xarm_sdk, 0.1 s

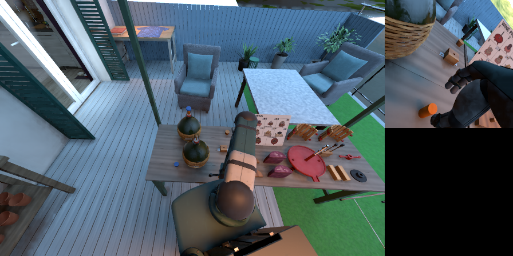R 301 -163 807, 0 1 -100, 80 -61 -1, 54, tips 15 12 124, 21 81 125, 4 81 125. Base. Head -17 52. Camera 12 151 1804, 59 -18 -78, -29 -96 0
arm.set_servo_cartesian([301.3, -163.3, 807.4, -179.6, -0.1, 52.7])
arm.set_gripper_position(480)
arm.move_thumb(15.4, 11.9, 124.0)
arm.move_index(21.2, 81.2, 125.0)
arm.move_middle(4.2, 81.0, 125.2)
base.move(0.0, 0.0, 0.0)
head.move(-17.1, 51.7)

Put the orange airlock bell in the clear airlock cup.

arm.set_servo_cartesian([301.3, -163.2, 807.4, -179.6, -0.2, 52.8])
arm.set_gripper_position(459)
arm.move_thumb(15.4, 14.9, 124.0)
arm.move_index(21.2, 78.8, 125.0)
arm.move_middle(4.3, 78.6, 125.2)
head.move(-17.1, 51.6)
